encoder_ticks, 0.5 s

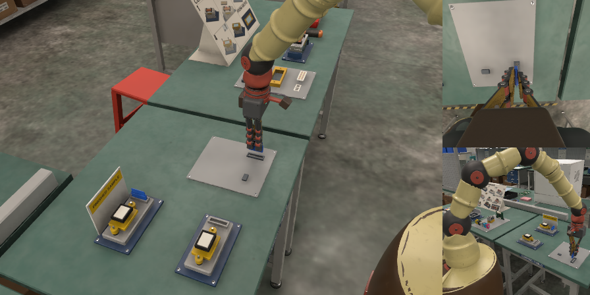R joints 21 30 31 81 0 38 -31, 612 -227 67, 0 0 -100, 17 -98 0, 7. Torso joints 265. Camera 234 501 792, 42 -61 -67, -84 -54 -4
2291,2388,2397,2966,2046,2484,1692,7,265

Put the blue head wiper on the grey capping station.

2242,2321,2396,3015,2045,2503,1741,0,265
